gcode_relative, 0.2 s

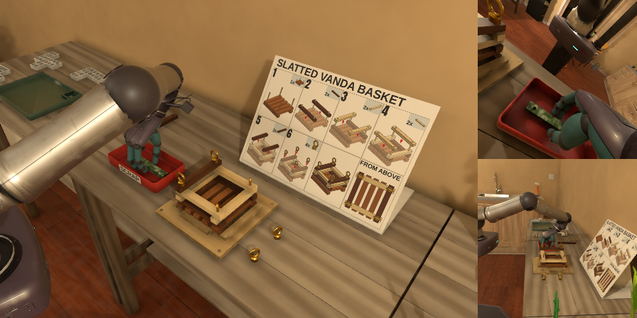R 466 204 19, 0 0 -100, -97 -22 0, 26, tips 15 26 124, 24 67 125, 7 67 125, -10 40 62, -22 40 56. Base. Camera 189 -617 672, 46 65 -61, 81 -58 -1

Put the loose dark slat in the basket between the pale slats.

G91 G1 X0.7 Y1.7 Z24.2 A0.2 B-0.1 C-0.8 S26.7
M100 (ring) 0.0 -0.1 1.0
M100 (little) 0.8 -0.1 1.3
